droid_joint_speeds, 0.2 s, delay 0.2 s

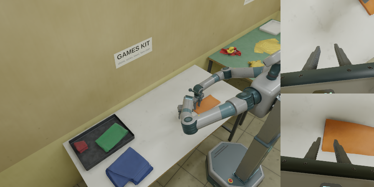R joints 66 -10 -92 77 66 -93 88, 493 176 74, 0 -11 -99, 0 -99 11, 46. L joints 66 76 -88 126 66 -71 19, 456 415 134, 14 0 -99, -56 -83 -8, 50. Torso joints 821. Base. Camera -327 1374 1625, 60 -40 -70, -60 -80 -6

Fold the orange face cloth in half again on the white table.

[-0.10, -0.02, -0.09, -0.17, -0.08, 0.15, -0.09, 0.64, 0.00, 0.00, 0.00, 0.00, 0.00, 0.00, 0.00, 0.61, 0.000, 0.000, 0.000, 0.00]
